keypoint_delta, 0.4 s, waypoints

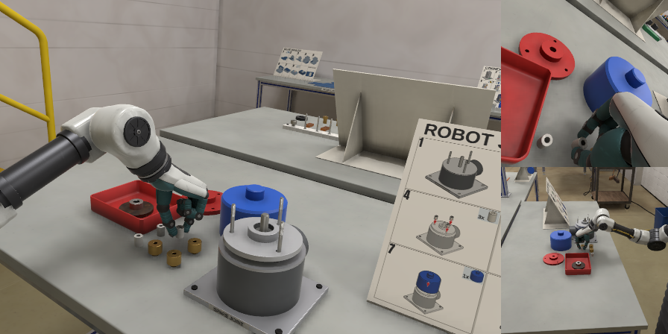R -102 355 652, 0 100 0, 79 0 61, 3, tips 15 34 125, 16 60 126, 7 44 65, -10 42 58, -22 41 52. Base. Camera 387, 3 33 94, 100 -8 0

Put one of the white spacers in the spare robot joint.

R520438486503500505498500496t500506498i500494498m500499504r500499503l501499503 B500500500
